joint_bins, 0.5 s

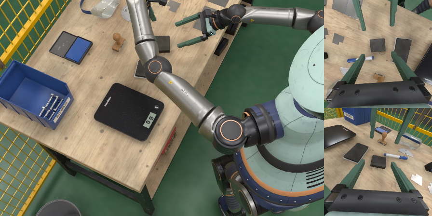R joints 79 2 -86 67 -86 29 -24, 540 217 86, 26 84 -48, 97 -24 10, 80. L joints 94 30 -74 38 -90 106 -98, 577 307 120, -6 -20 -98, -95 31 0, 80. Torso joints 328. Camera -310 489 1391, 41 -8 -91, -31 -95 -6

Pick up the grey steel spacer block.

110 112 138 100 140 117 109 255 128 128 128 128 128 128 128 255 128
